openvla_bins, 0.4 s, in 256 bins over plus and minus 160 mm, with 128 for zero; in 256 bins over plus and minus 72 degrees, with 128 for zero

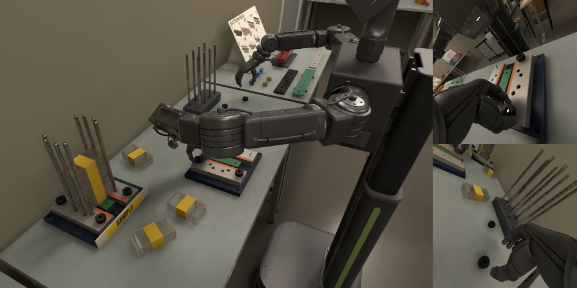R 140 -280 1356, -1 79 61, -97 14 -20, 45, tips 13 11 105, 17 69 105, 3 69 105, -11 69 102, -23 71 91. L -60 50 982, 0 79 61, -95 20 -26, 20, tips 14 -22 104, 21 -55 105, 5 -54 105, -9 -35 47, -18 -35 43. Base. Camera 691, 1 -79 -61

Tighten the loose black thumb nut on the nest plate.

128 128 128 128 128 128 144 128 128 128 128 128 128 128 128 128 128 128 128 128 128 128 128 128 128 128 128 128 78 128 144 132 129 120 130 128 120 130 128 128 128 128 128 128 128 128 128
